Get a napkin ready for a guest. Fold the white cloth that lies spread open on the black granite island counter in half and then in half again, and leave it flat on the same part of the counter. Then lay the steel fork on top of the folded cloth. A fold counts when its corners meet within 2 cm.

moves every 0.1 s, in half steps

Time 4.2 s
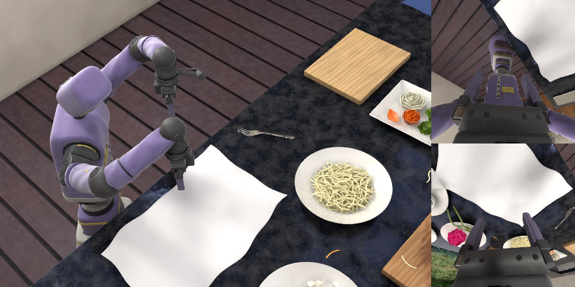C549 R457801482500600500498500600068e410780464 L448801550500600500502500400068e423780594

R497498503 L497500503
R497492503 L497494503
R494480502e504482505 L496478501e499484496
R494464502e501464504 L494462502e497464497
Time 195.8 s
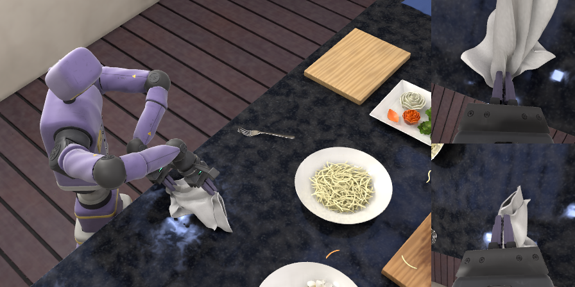C549 R477834492550585483450512414003e416771465 L444857514550585483451511414003e434798573

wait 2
R498498501
R500498503
R500498503
hold
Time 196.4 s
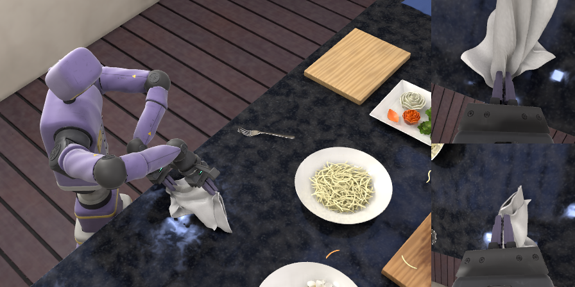C549 R477834492550585483450512414003e416771465 L444857514550585483451511414003e434798573

hold
R497486497501500504500 L496484501504500505500
R495474491502502509500 L493464498506500508500
R493468485503502513500 L488452492506502511500
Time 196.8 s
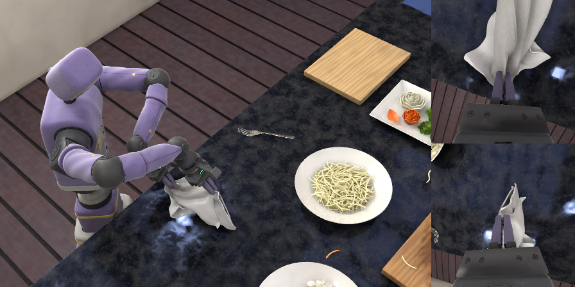C549 R477831490545588484449511415003e415770465 L444852513547587485450512414003e434795572

R491464479503502513500 L483446486504502515500
R487462475503500510500 L478446479501502514500
R486462470505500509500 L476448474500504513500
R479466465504500507500 L470452467497504513500
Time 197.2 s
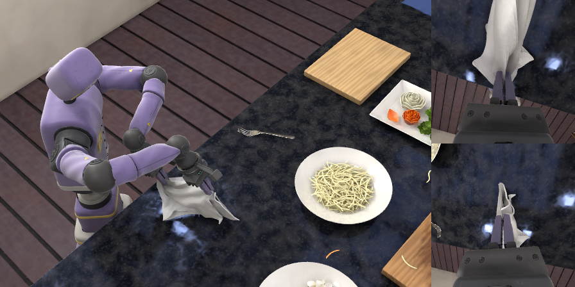C549 R475823484538592488448510415003e410769461 L439841508537592485447507415003e432790570

R474470459501500504500 L468460464495504512500e492484478
R468480459 L470478460489506509500e492492475
R467492463497502497500 L473498460487506503500e496510480
R473510473492502491500 L480524470485506494500e499522483
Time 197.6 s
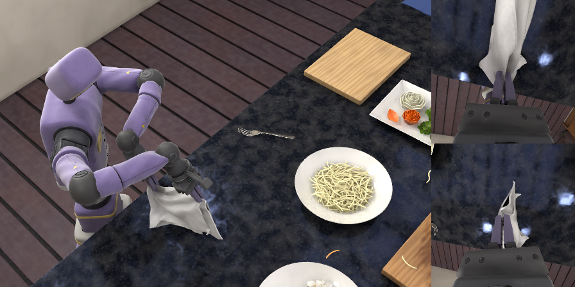C549 R468820475539591487448510415003e402771454 L434838499532592477444499417003e431788564

R479526484489502486500 L488546479484504490500
R481534487490502488500 L490556485485506491500
R480536485495504491500 L490558488488508495500
R480542483499506493500 L490556488492510499500
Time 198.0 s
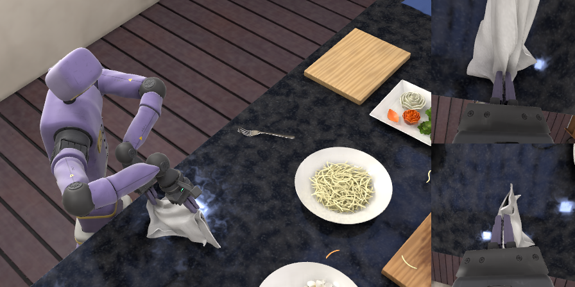C549 R465828471546587481446510416003e398776449 L432851495536587466440494420003e431795563

R481546480502508493500 L488552489493514504500
R480546473506510498500 L491536492497518505500
R479546468510514502500 L493516495502522509500
R479542468517516504500 L495508497507524512500
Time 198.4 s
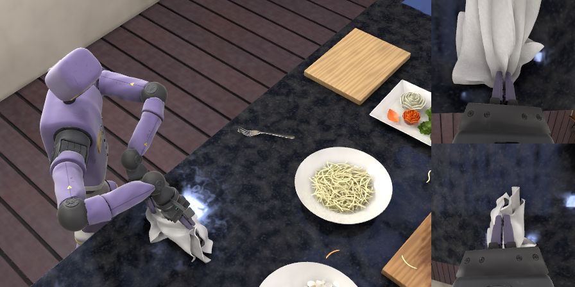C549 R461839465545588483439516422003e393785445 L431857492525589461429490430003e432801563

R480536467521516506500 L495506497510524515500
R483528467521516506500 L497504497511522517500e497498490
R486520473521516506500 L499502498513518515500
R488514479518514506500 L498502501513514513500
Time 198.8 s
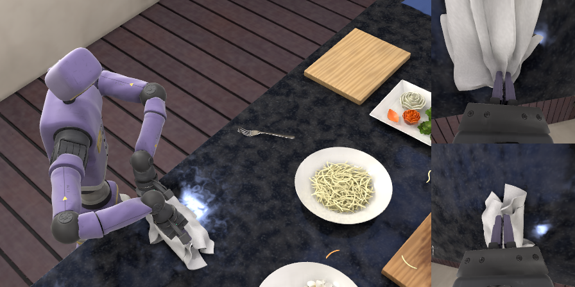C549 R458845458539592493430525433003e387795442 L431858491509594468420487441003e431800562

R490508485514510504500 L497500503510512510500
R494502492507506502500
L495500504501502502500
hold
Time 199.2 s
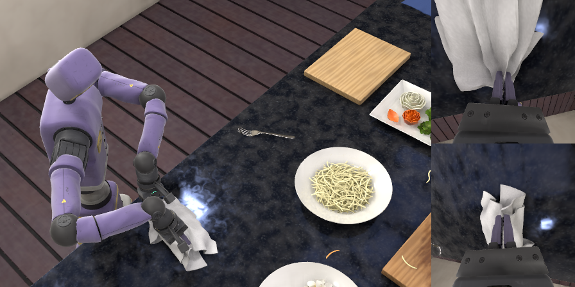C549 R457846456537593496427527437003e386797441 L431858491504595471418486444003e431801561

hold
R496498501 L497498503500500500514
L497494503500500500525
L498488504
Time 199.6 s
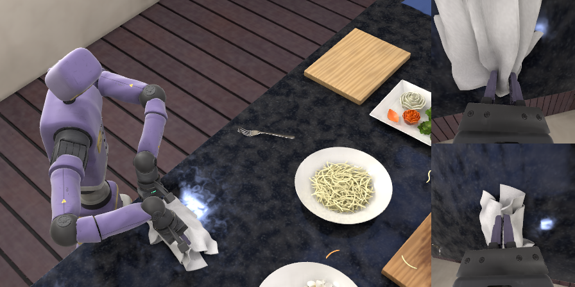C549 R457846456537593496427527437003e386797441 L431857491504595471418486444027e431801561

L498482504500500500513
L497468503
L498458501500502497497
L507464502501516492500
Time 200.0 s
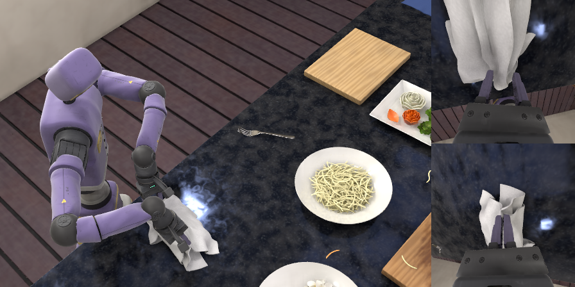C549 R457846456537593496427527437003e386797441 L431850491505595471417488446034e431797561

L514476504502530483494
L521482503501538479500
L523484502502542477496
L523486502502542475500
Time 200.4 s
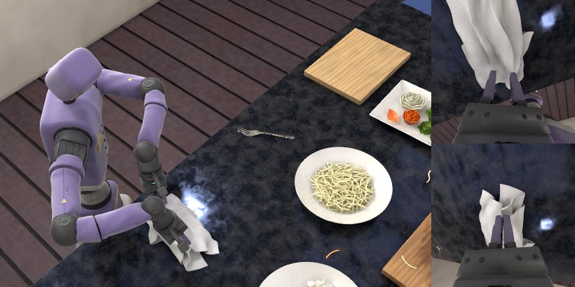C549 R457846456537593496427527437003e386797441 L436847491511595470404503473024e431795562

L523488502501542476497e500486500
L523490502501542476500e500488503
L524490501501542476496
L524492501501542476500
